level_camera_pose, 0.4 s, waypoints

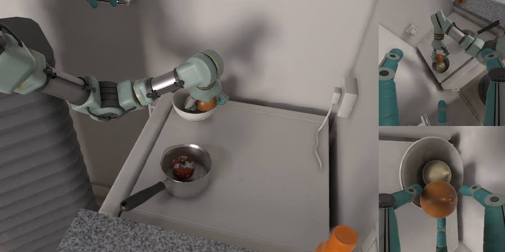R 46 698 893, 5 82 57, 76 -40 52, 77, tips 0 -48 146, 39 22 146, -40 22 147. L -199 387 946, 66 65 -38, -50 -1 -87, 142, tips 0 82 147, 71 -41 147, -71 -41 147. Camera 739, 0 68 74, 100 1 0
R511674473505582557576460552077t500500500i500500500m500500500 L450597486566565462450499413142t500500500i500500500m500500500

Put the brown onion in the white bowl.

R513659470511582556575456549093t500494500i507504500m493505500 L450597487566565462450500413142
